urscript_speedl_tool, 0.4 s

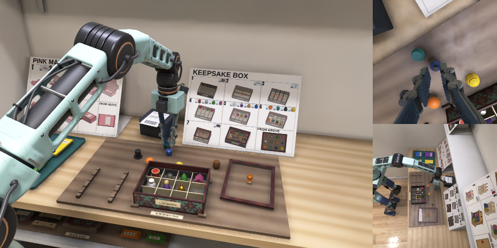R -55 549 882, 0 100 0, 90 0 -43, 20. Base. Camera 626, 1 48 88, 100 -2 0

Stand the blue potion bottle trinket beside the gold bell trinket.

speedl(in_tool([0.001, 0.004, 0.027, 0.00, 0.00, 0.00]), a=5)
rq_move(217)
set_base([0.000, 0.000, 0.000])
